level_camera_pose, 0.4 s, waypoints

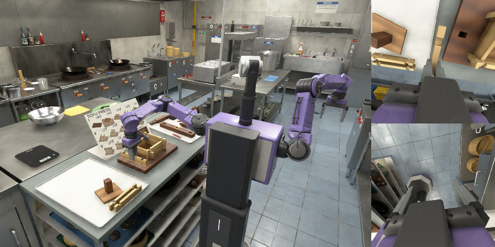R 853 507 1227, 0 100 0, 86 0 -52, 94. L -263 672 1035, 0 100 -1, 50 0 87, 11. Base. Camera 805, 1 42 91, 100 -2 0
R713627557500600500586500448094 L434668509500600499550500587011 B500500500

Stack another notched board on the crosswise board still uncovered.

L436664541501600500552500586000
